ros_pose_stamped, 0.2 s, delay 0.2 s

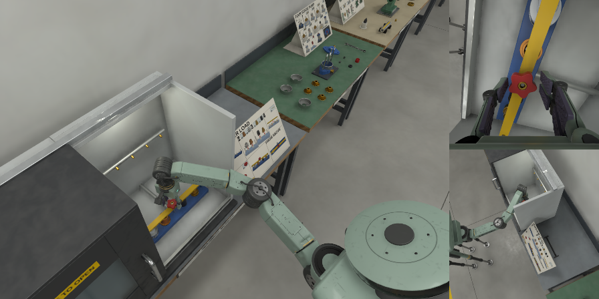R 846 212 130, 0 0 -100, 90 43 0, 59. Base. Camera 193 490 1283, 48 -43 -76, -67 -74 0
pose: {position: {x: 0.8460, y: 0.2117, z: 0.1301}, orientation: {x: -0.532, y: -0.847, z: -0.002, w: 0.000}}
gripper: {position: 0.0585}
base: {forward: 0.0000, left: 0.0000, turn_left: 0.000}

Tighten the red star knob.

pose: {position: {x: 0.8462, y: 0.2117, z: 0.1300}, orientation: {x: -0.124, y: -0.992, z: 0.002, w: -0.001}}
base: {forward: 0.0000, left: -0.0002, turn_left: 0.000}
